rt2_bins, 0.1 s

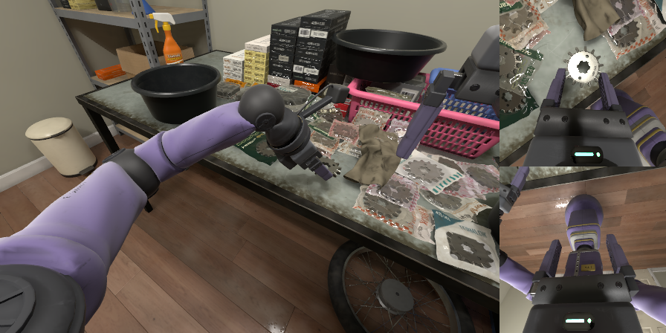R 376 -33 213, 0 0 -100, 0 -100 0, 68. L 481 98 64, 50 -45 -74, -67 -74 -1, 50. Camera 163 47 329, 61 41 -68, 55 -83 0

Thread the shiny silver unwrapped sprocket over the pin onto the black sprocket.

0 128 128 128 128 128 128 0 131 136 131 128 128 143 104
